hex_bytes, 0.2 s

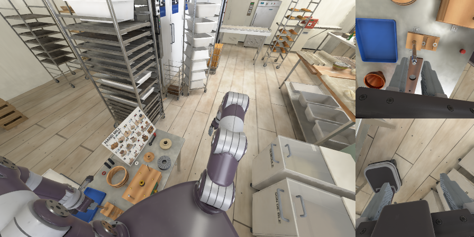R 286 718 535, 0 100 0, 92 0 39, 94. L -447 752 95, 0 100 0, 92 0 -39, 28. Base. Camera 975, 0 73 68, 100 0 0

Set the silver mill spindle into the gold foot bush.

8047FE8018008008000007EE7F48E6800800800B3D800800800
